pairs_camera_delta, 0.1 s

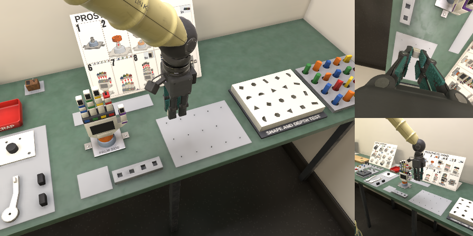R -5 -27 762, -2 62 78, -36 -74 57, 18. Base. Camera 751, 2 -62 -78

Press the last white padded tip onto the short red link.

position x=-46 y=-23 z=-20 rotation rx=-0.2 ry=-0.3 rz=+0.2 grip=-8 | base forward=+0 left=+0 turn_left=+0.0
